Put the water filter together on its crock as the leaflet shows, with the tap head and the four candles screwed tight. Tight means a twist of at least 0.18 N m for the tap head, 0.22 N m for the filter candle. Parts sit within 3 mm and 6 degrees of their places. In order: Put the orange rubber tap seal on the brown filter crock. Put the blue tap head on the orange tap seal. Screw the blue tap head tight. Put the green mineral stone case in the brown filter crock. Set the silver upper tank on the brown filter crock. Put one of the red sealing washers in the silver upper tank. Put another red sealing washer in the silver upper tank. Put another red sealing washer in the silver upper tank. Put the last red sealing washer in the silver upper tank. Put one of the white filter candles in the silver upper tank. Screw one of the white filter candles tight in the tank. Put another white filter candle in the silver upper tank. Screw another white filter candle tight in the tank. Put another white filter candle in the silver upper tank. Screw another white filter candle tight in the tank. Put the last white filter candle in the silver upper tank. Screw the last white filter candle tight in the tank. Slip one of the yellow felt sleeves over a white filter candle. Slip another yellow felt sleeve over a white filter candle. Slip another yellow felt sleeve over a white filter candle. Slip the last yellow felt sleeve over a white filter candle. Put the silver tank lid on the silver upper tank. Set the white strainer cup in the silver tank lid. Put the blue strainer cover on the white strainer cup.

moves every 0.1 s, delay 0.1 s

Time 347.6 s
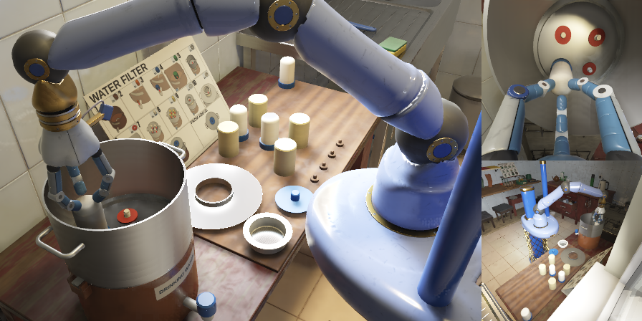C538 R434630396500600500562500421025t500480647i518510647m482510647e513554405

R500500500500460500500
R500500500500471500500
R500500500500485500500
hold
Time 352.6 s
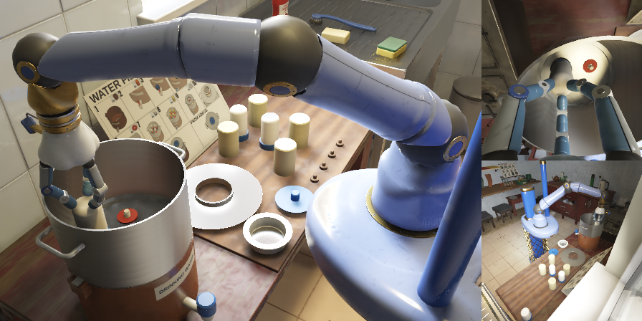C538 R433631395500600500589500546023t500479647i515508646m483510647e513561381

R500500500500465500500i503502501
R500500500499454500500i503502501
R501499500499450499500
R501500500500449500500e500497506
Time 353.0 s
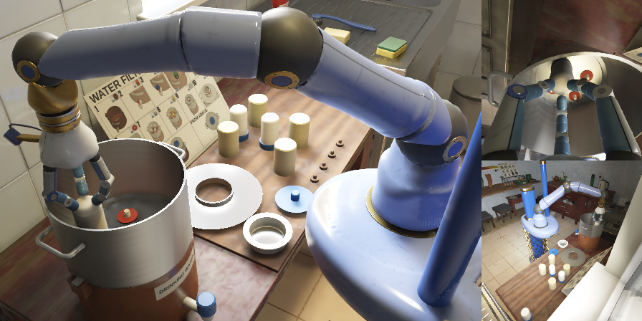C538 R433630395500600500556500583024t500479646i516509646m482510647e514559384

R500501500500448500500e500497505
R500500500500448500500e500496507
R500499501500449500500
R501500501500450500500
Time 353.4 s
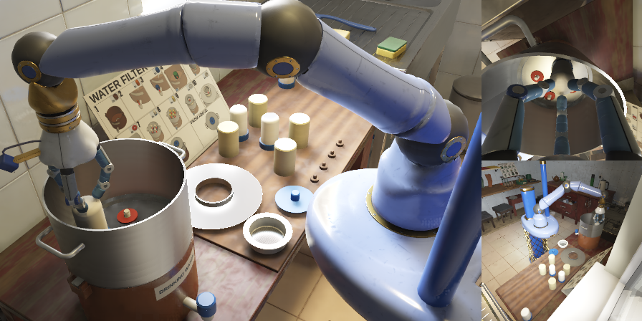C538 R433631394500600500480500598025t500479646i517510646m482510647e514558387

R500500500499449500500
R500500500499448500500
R500500500500449500500
R500500500500449500500
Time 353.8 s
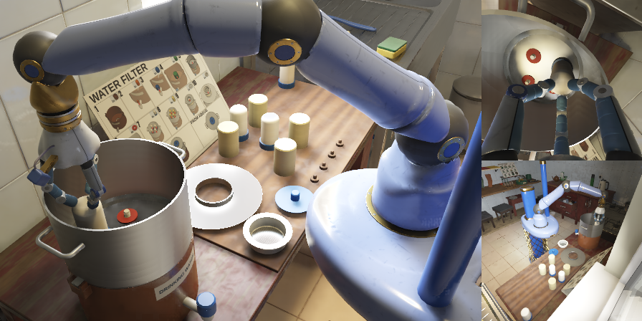C538 R434631395500600500417500556025t500479646i517510646m482510647e514556391

R500500501500449500500
R500499501500449500500e499500507
R500499499500449499500e499501506
R499500499500449499500e498500507
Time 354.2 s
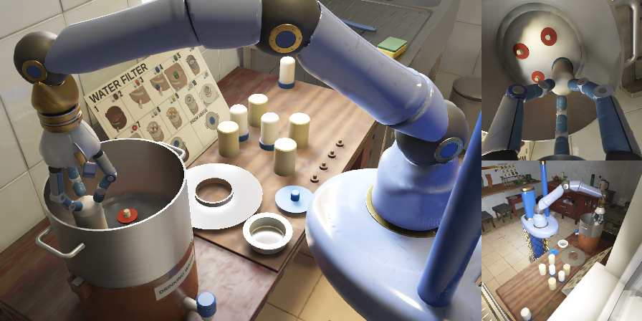C538 R434631395500600500402500482025t500479646i517510646m482510647e514555395

R500501500500448500500e499499508
R501501501500449500500e500499509
R501499500499450500500e500499509
R500499500499449500500
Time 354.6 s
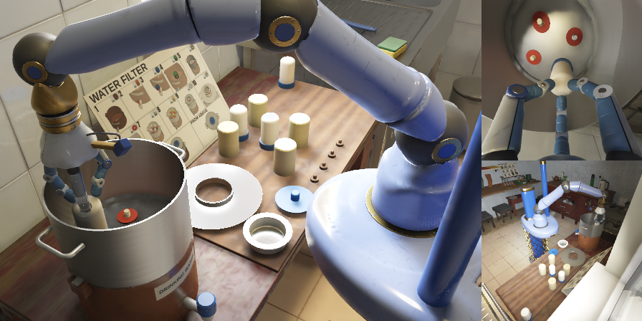C538 R434631395500600501443501418025t500479646i517510646m482510647e514555398

R500500500500449500500
R500500499500449500500
R500500500500448500500
R500499501500449500500
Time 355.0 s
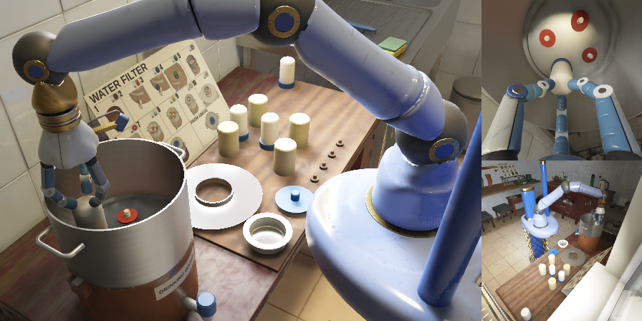C538 R434631395500600500517500402025t500479646i517510646m482510647e513555402

R501499500500450500500
R501500500500451500500
R500500500500459500500
R500500500500471500500
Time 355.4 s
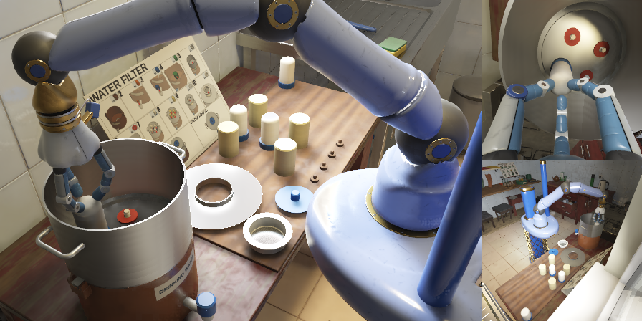C538 R433631396500600500581500441025t500479646i517510646m482510647e513555407

R500499500500484500500
hold
hold
R501500500
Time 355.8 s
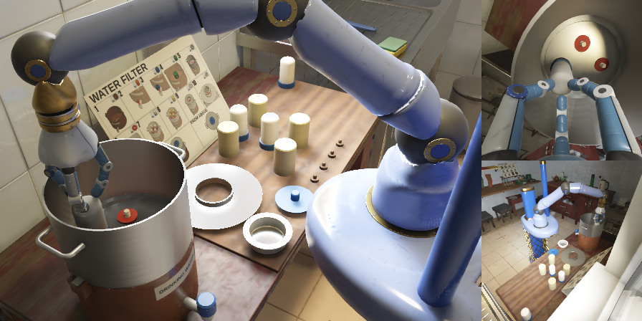C538 R433630396500600500594500466025t500479646i517510646m482510647e512555408

hold
R500500500
R500502500
R500504501
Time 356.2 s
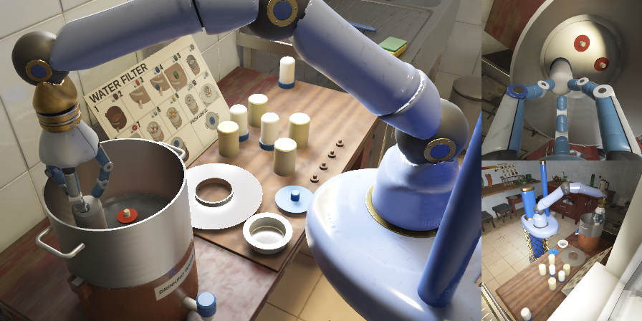C538 R433630396500600500594500466025t500479646i517510646m482510647e513555408

R500505501
R500505501500502500500
R499505501500511500500
R499505501500522500500
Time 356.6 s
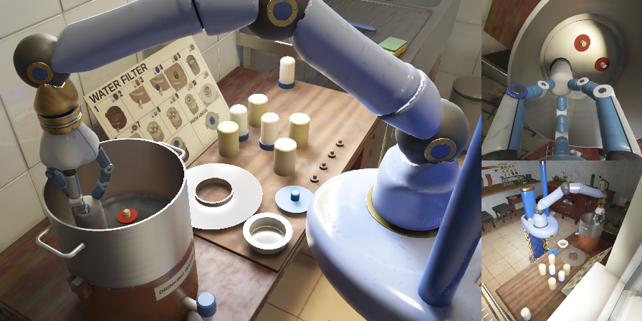C538 R433631396500600500594500465025t500479646i517509646m482510646e512555408

R500505501500536500500i501501501
R500505501501547500500t500501500m500499501e501499488
R500505500501551499500i501502501e500500486
R500506500501552499500m500498501e500501488
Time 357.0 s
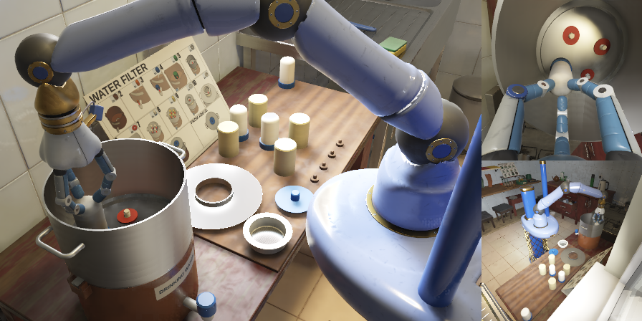C538 R434631396499600500565500424025t500479646i517509646m482512646e513555406

R500505501501552499500i501502501e500501489
R501505501501552499500i501502501m500497501e500501490
R501505502500552499500i500501500e500502490
R501505502500552499500i500499500e499503490
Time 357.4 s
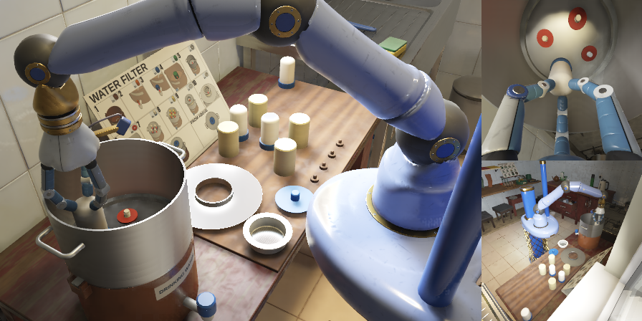C538 R434631395499600500493500400026t500480646i518511647m482512646e514554401

R500505502501553499500
R501505502501553499500m501496500
R501505502500552499500
R501505502500552498500i499499499m500495500
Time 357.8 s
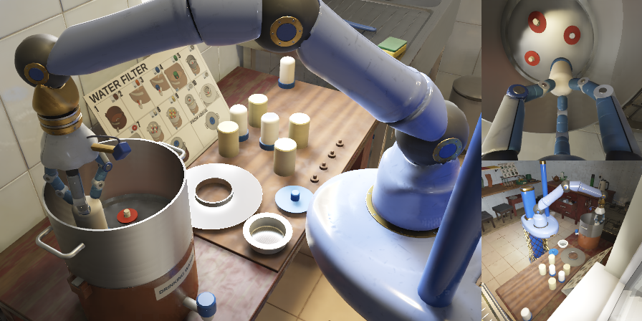C538 R434631395499600500425500434026t500480646i519511647m482512647e514554397

R501505501500552498500
R502505501500552499500m499495500
R502505501500552499500i498499499m499495500
R502505500500552499500i497498499
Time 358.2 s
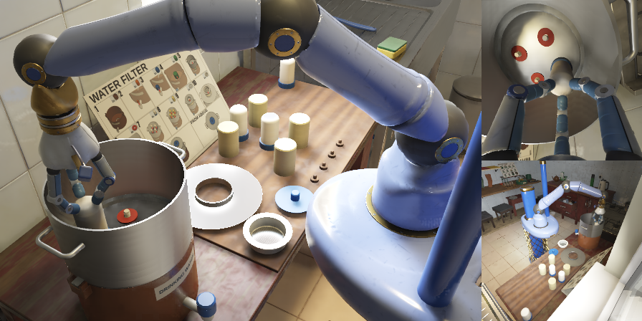C538 R434632395500600500400500506026t500480646i520511647m483511646e514555393

R502505500500551499500m498495500
R502505500500552499500i496498499e499505487
R502505500500552499500t500499500i495497499e499506487
R502505499500553499500m498496500e499505489
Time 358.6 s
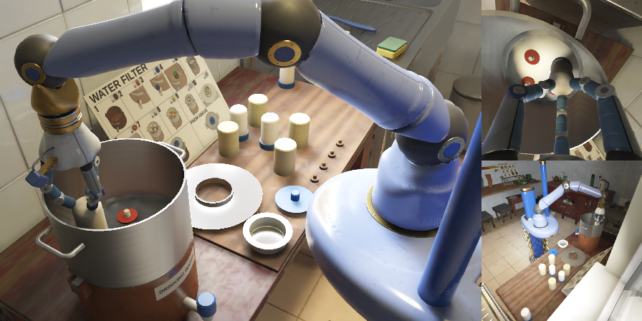C538 R433632395500600500433500574026t500480646i520511647m483510646e514557389

R501504499500553499500m498497501e499505490
R501504499500552499500i494498499m498498501e499506490
R501504499500551500500e499507490
R501504499500551500500t500501500m498499501
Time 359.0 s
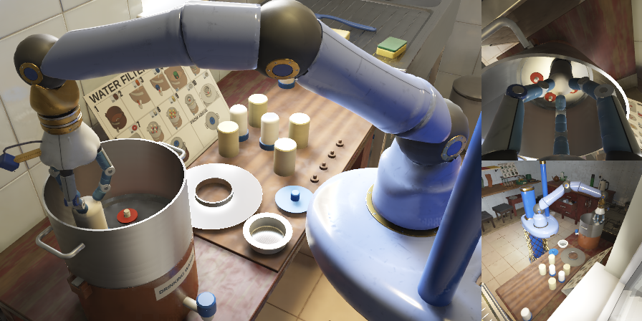C538 R433632395500600500506500600026t500479646i519510647m482508646e513558385

R500504499500552500500m498500501
R500504498500550499500i495499499
R500504499500541500500i495499499m499501501
R500504499500530500500t500501500m499501501
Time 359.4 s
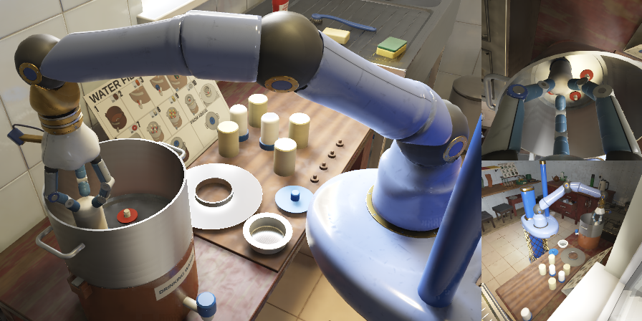C538 R433632395500600500573500569025t500479647i518509647m482508647e513561382

R500504499500516500500i496500499m500501501
R499504499500506500500m499502501
hold
Ri497500499m500502500
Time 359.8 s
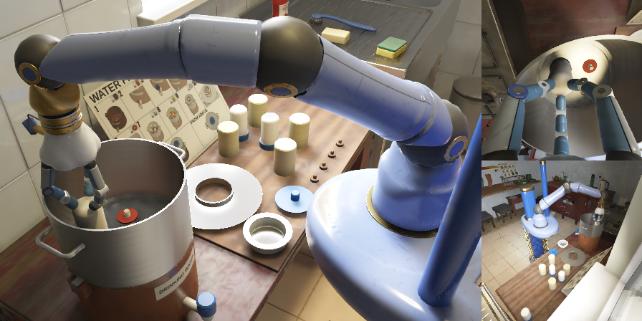C538 R433632395500600500589500545024t500480647i517509647m482509647e513562381

Rt500503500i495498499m503500500
R500502499t500505498i493496497m507497497
R500500499t500514493i482489490m519490490
R500498499t500523487i471484480m529484480
R500496500500498500500t500519489i475486482m524487483
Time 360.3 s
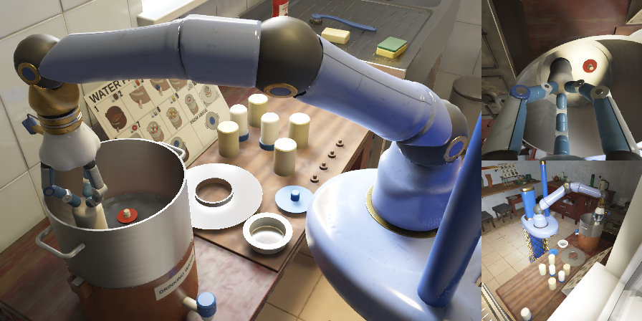C538 R433631395500600500589500545002t500489642i507504642m493504641e513561381

R500496501500489500500t500511494i484492489m515492490
R500499501499478500500t500492505i509506506m492506506
R500501500500465500500t500495503i502502503m497503503
R500500500500455500500t500503499i494497497m506498498
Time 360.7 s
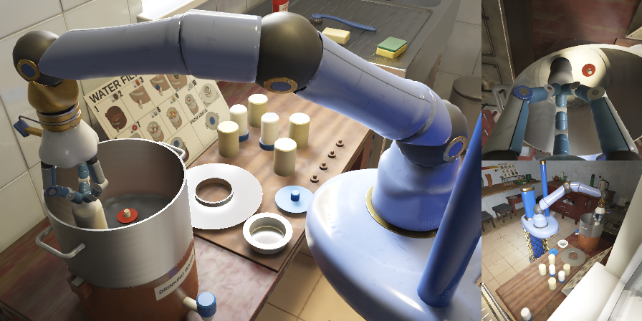C538 R433631395500600500576500565003t500489644i507504643m492504643e513561382

R500499500500450500500t500496502i505504503m495503503e500497506
R500500500500449500500e500497505
R501501499500449500500t500495503e500496507
R501500500500449500500e500495509
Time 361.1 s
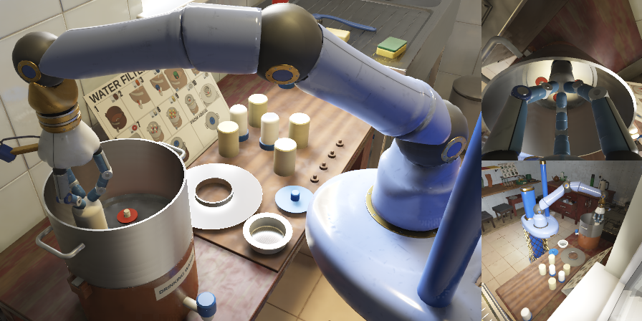C538 R433631395500600500510500600012t500485646i511507646m488506646e514559384

R501499501500449500500e500496509
R500499501500449499500i501500500e499496509
R500500500500449499500e499497509
R500500500499448500500e500496509
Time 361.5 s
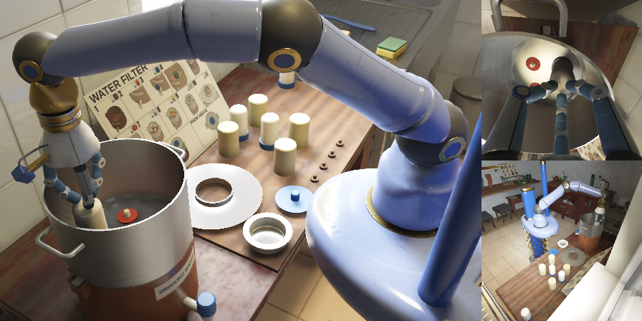C538 R434630395501600501437500578015t500484647i513508647m486507646e514557388

R500499500499448500500
R500499500500450500500
R500500500500449500500
R500500500500448500500
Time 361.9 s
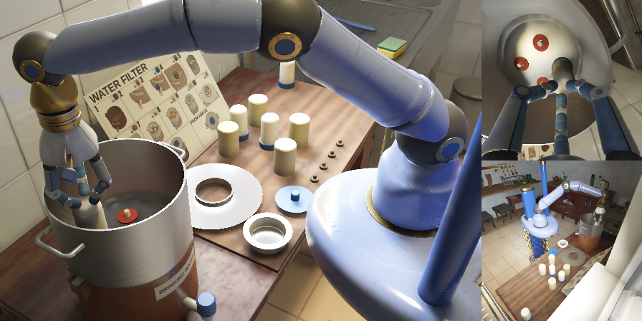C538 R434631395500600500401500511016t500484647i514508647m486507646e514555392

R500499500500449500500
R501499500500449500500
R501500500500449499500
R501501501500449499500
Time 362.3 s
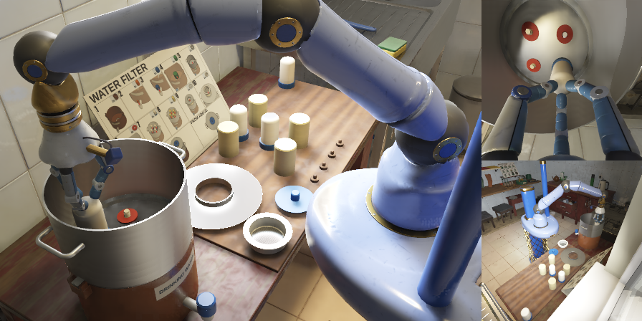C538 R434630395500600501422500437016t500484647i514508647m486507646e514554397

R500501501500449500500e499500506
R500500500499449500500
R500500499500449500500
R499500500500449500500
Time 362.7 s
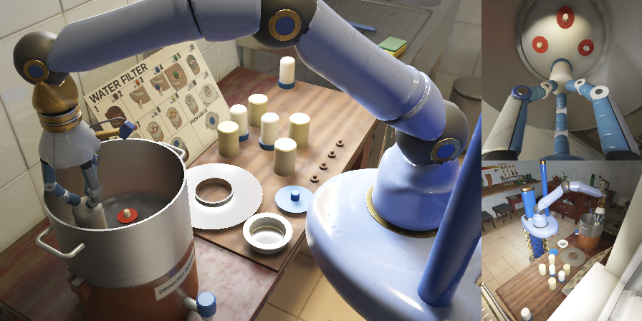C538 R434631396500600500488500401016t500484647i514508647m486507646e514554400

R500499500500449500500
R500499500500449500500
R500499500500449500500
R500500500500450500500
